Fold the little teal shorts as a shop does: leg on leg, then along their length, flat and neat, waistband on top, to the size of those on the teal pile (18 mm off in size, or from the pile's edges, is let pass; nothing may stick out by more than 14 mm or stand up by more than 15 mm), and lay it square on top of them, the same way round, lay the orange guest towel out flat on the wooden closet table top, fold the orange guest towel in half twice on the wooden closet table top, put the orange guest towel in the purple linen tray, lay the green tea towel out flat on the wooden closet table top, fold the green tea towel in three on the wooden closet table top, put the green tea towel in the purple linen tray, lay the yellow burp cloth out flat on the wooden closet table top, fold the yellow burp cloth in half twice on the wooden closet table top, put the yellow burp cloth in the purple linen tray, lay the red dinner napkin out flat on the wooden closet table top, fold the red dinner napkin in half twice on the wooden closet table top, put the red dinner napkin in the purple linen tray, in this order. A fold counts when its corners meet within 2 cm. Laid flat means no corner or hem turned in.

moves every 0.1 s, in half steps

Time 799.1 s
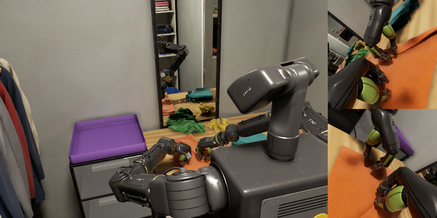C523 R539687515488597521410481538007t515533625i521555626m504555625r487553622l472557609e626608463 L517687507505598522437520425015t515470625i521439626m504442626r487440622l473439609e460640413

R489524513499494498500t500506500m500495500l500495500e480544500 L503528515498506501500t500495500i500505500m500506500r500505500l500505500e523500518
R493524510499494498500t500507499m500496500 L504522512498506501500t500494500i500506500m500506500r500505500l500505500
R493516510499494498500t500507499i500498499 L503512510500506503500t500494500i500506500m500505500r500505500l500505500
R498514507499494498500t500503499i500498499 L502514503500506503500t500494500i500506500m500506500r500505500l500505500
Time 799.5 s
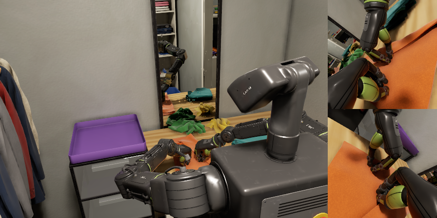C523 R537691517488598519408482535000t515540624i521551626m504551625r488551622l472553609e622616462 L517691510504598521433518428000t515463625i521446626m504449626r487447622l473446609e465640417

R503504508t501507498i499493498m500498499r500496500l500496500 L500508500498504501500t500495500i500506499m500505499r500505500l500505500
R513504508502498499500t501512495i499490496m500496498 Lt500495500i500507498r500505500l500505500
R525504507t502515494i499489496 Lt500495500r500504500
R536502506 Lt500494500
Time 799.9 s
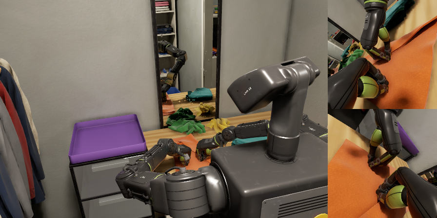C523 R540692519489597519407482533000t515545623i522550626m503549625r488547622l472550609e623620461 L517691510505598520432518429000t515458625i521450625m504452625r487452622l473451609e465640417

R544502505m501497498l500499500
R544502505i498489495m501496498 Lt501487495i499506498m501504498
R544500505 Lt503473488i498515494m501508496
R542500507499500498500 Lt505464481i497521490m501511494
